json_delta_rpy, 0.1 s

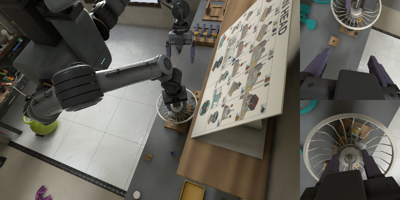R 446 2 125, 0 0 -100, -88 -48 0, 57. L 413 190 215, 9 -49 -87, -98 -17 0, 94. Base. Camera 631 -364 907, -34 40 -85, 91 36 -20

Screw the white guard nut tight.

{"right": {"position": {"x": -0.1, "y": 0.6, "z": 0.0}, "rotation": {"roll": -0.1, "pitch": 0.0, "yaw": 10.4}, "grip": 0.18}}
